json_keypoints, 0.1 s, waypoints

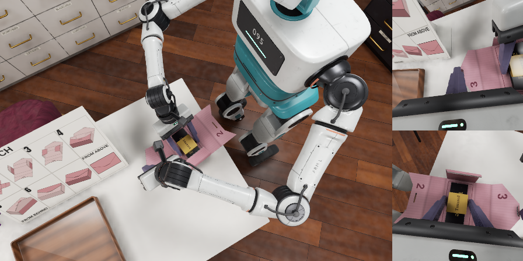R 427 80 858, -8 46 -89, 99 16 0, 71. L 593 98 905, 36 -41 -84, -93 -15 -32, 0. Base. Camera 482 313 1793, -11 -27 -95, -88 48 -3
{"right": {"points": [435.7, 25.6, 964.2, 381.4, 72.7, 857.8, 471.6, 87.7, 857.7]}, "left": {"points": [550.5, 147.3, 1005.9, 583.9, 96.2, 902.1, 602.6, 99.3, 908.5]}, "base": [0.0, 0.0, 0.000]}

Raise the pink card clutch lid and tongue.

{"right": {"points": [436.1, 25.0, 958.4, 381.6, 71.6, 851.8, 472.3, 86.4, 851.5]}, "left": {"points": [519.6, 148.9, 1037.4, 548.0, 90.8, 935.8, 567.3, 93.9, 941.5]}, "base": [-0.3, 0.0, 0.000]}
